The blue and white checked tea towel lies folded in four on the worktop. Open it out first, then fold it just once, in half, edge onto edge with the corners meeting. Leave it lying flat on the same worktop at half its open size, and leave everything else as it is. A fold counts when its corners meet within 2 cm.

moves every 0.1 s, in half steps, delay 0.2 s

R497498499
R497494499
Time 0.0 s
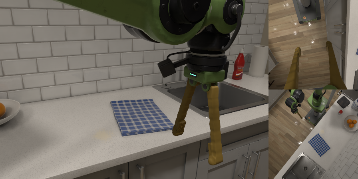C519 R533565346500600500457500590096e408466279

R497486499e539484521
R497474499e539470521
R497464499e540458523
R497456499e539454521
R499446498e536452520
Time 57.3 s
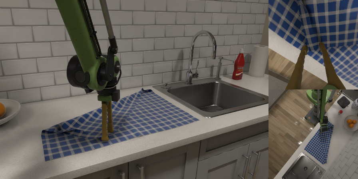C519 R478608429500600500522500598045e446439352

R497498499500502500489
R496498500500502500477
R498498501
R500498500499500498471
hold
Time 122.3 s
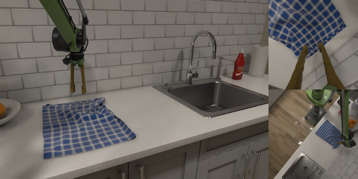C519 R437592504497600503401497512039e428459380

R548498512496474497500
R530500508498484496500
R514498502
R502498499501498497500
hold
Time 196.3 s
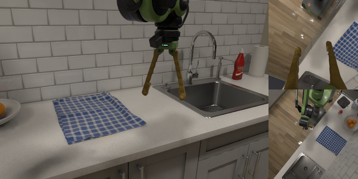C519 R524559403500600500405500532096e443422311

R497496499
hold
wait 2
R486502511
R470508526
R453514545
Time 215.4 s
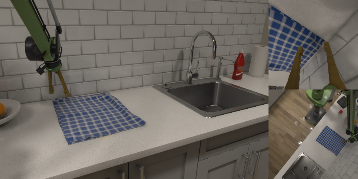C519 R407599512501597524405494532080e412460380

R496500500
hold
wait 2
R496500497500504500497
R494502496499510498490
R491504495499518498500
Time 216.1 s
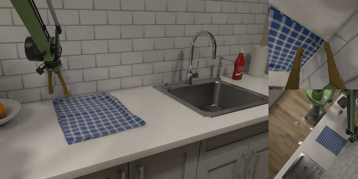C519 R406599512502597524406494534079e412460380

R491504495499526498484
R491506495497530499500
R488506494497530499488
R488506494497532499500
R488506493498532501488
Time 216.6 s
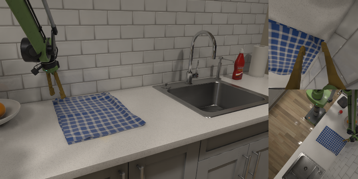C519 R404601511508597521416495554057e409462381

R488508494497530499500
R491508495499528498494
R491510495499522498500
R493512495498514501500
R495520498
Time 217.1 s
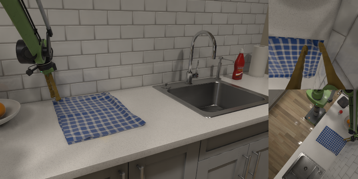C519 R402603509513598517433496574042e406465383

R497524499500502500500
R499514498
R497504499
hold
hold
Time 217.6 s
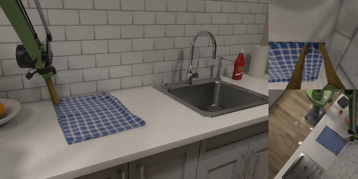C519 R401608509513598516435496576042e406467385

hold
R496498497500500500489
R496500497500500500479
hold
R500498500500500500470
hold
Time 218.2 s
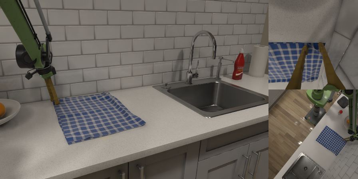C519 R401608509513598516435496576033e406467385

R497498499500500500475
hold
hold
hold
hold
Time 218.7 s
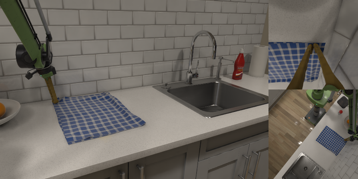C519 R401608509513598516435496576001e406467385

hold
hold
hold
R504486498
R507472497
R508464494
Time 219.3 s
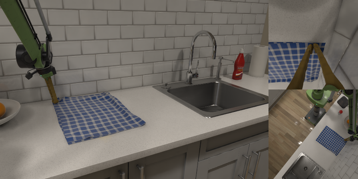C519 R402607509513598516435496576001e406466384

R508462494
R508460494
R508460494
R506464495
R505470496
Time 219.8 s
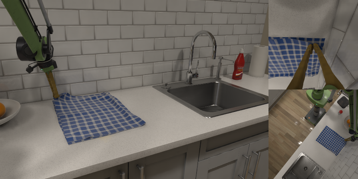C519 R404598508513598516435496576001e408460380

R503482496
hold
hold
R497498499
hold
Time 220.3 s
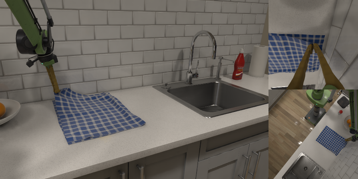C519 R405593507513598516435496576001e409458378

hold
hold
R488498494
R478496491
R470496488
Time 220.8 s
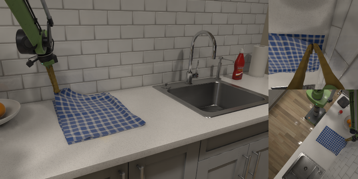C519 R405593507513598516435496576001e408458378

R470496488
R472496487
R473496486
R482498491
hold
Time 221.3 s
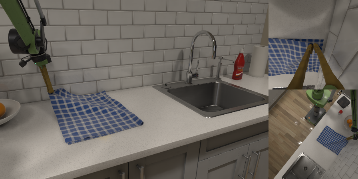C519 R397592504513598516435496576001e405457376

hold
hold
hold
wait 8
R496504500504498503500
R493512503506496508500
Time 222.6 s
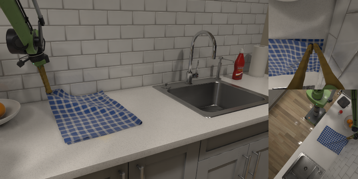C519 R397592503513598516435496576001e405457376

R489520505511496514500
R487526504514494520500
R488524503512494516500
R488522503508496512500
R487524504503498507500
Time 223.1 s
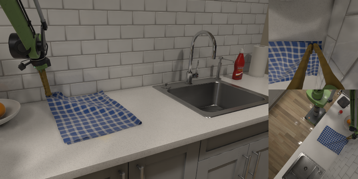C519 R395597505501597525434482573001e407456376

R489524505
R489524505
R489524505
R494514501
R497504499502500499537
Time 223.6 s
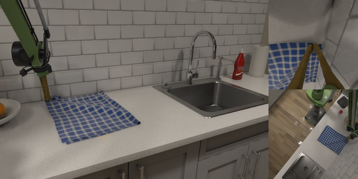C519 R392605506497596527433478571001e407460379

R497498499
R497496499
R497496499
R499494498
R497494499
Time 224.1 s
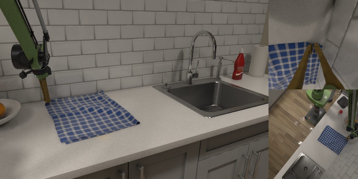C519 R392605506498596528433478571017e407460379

R499492498
R502478495
R505464493500498500505
R509462496499494498500
R513470500498488496519
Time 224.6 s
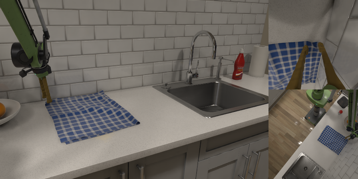C519 R393600506497596528433478571038e407457377

R515484504498478492500
R516496506498470487528
R516506510498466487500
R519508511498466487524
R520508508498466487500
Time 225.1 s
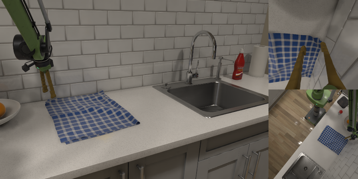C519 R397597507499597526420484557065e409457376

R515508508498470487512
R512506507497476490500
R509504505499484494500
R504500503501492497500
hold
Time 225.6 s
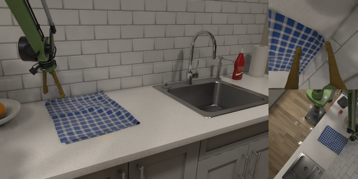C519 R402599509502597524406493533090e410459379

hold
hold
R511498486497496499500
R526496472495490498500
R545494456493482499500
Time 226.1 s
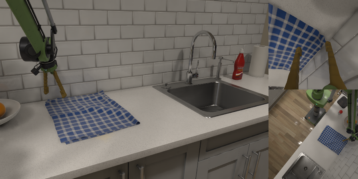C519 R404599508501597523405494529090e411459378

R559492443490476498503
R569490431489474496503
R572490428489472496500
R572490428487472495500
R573490429487472495500
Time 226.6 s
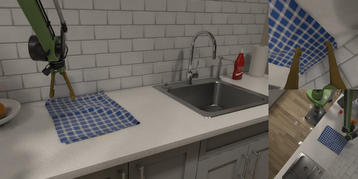C519 R420597493499599516400498509093e419451371

R574490429487472495500
R575490426485472496500
R574492429485472496500
R574496429488472497500
R574506429492472497500
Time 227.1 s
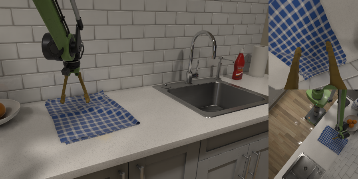C519 R440595473499600504401500483093e428444364

R571516430494474496500
R566524435496478497500
R562530439497480499500
R546532453497484499500
R528532471499490498500
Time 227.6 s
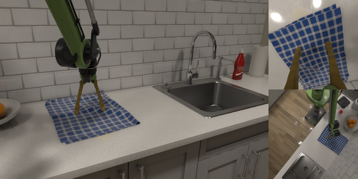C519 R459600455499600500408500461093e436441359

R513534485
R503530496
R498518501
hold
hold
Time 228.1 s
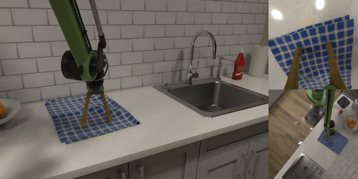C519 R464609451500600500410500456093e439444362

hold
hold
hold
R499500498
hold
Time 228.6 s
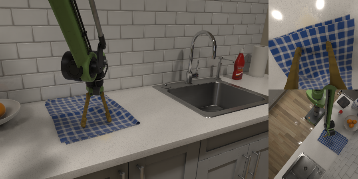C519 R464608451500600500410500457093e439444362

R499500498
R498502501
hold
R497500499
R496500497
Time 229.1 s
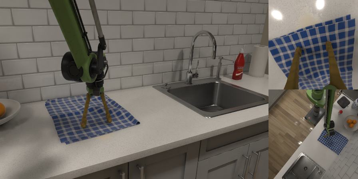C519 R464609451500600500410500457093e439445363

hold
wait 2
R499498498
R499500498
R499502498
hold
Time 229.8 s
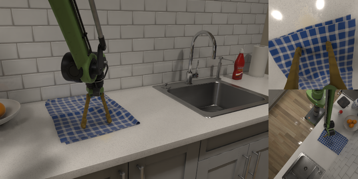C519 R464610451500600500410500457093e439445363

R498500501
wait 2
R497498499
hold
R505498497
R519500493
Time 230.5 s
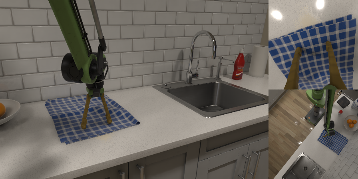C519 R464610451500600500410500457093e439445363

R531500487
R535500485
R539500484
R541502484
R540502485
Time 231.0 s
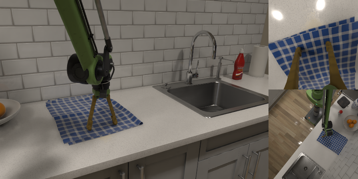C519 R473610448500600500410500457093e444445362

R540502485
R540502485
R542500486
R540500487
R540502485
